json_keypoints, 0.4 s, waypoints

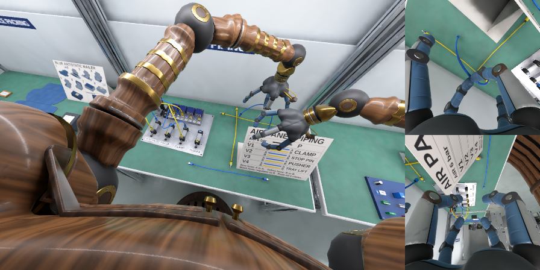R 471 -160 341, -3 58 -81, -68 59 44, 69, tips 0 -44 179, 44 0 179, 0 44 179, -44 0 179. L 717 -194 276, 0 0 -100, -100 8 0, 0, tips 0 8 163, 116 1 177, 0 -9 163, -116 0 177. Base. Camera 103 13 872, 49 13 -86, 25 -97 0
{"right": {"points": [474.9, -229.1, 439.0, 501.8, -185.7, 321.6, 441.1, -133.5, 360.8], "thumb": [0.0, -44.3, 178.6], "index": [44.3, 0.1, 179.2], "middle": [-0.2, 44.5, 178.8], "ring": [-44.5, 0.0, 178.6]}, "left": {"points": [716.7, -194.2, 396.4, 706.8, -193.4, 276.4, 726.7, -194.9, 276.4], "thumb": [0.0, 7.8, 163.4], "index": [115.6, 0.5, 176.9], "middle": [0.2, -9.3, 163.4], "ring": [-115.6, 0.2, 177.0]}, "base": [0.0, 0.0, 0.000]}

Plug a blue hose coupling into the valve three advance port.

{"right": {"points": [475.8, -228.7, 438.6, 501.9, -184.7, 321.2, 440.8, -133.2, 360.9], "thumb": [0.0, -44.4, 178.6], "index": [44.4, 0.1, 179.1], "middle": [-0.2, 44.6, 178.7], "ring": [-44.6, 0.0, 178.6]}, "left": {"points": [716.0, -193.4, 396.2, 706.8, -192.7, 276.1, 726.7, -194.5, 276.2], "thumb": [0.0, -10.0, 147.0], "index": [115.7, 0.5, 177.1], "middle": [0.1, 17.6, 137.9], "ring": [-115.7, 0.2, 177.1]}, "base": [-0.1, 0.3, 0.000]}
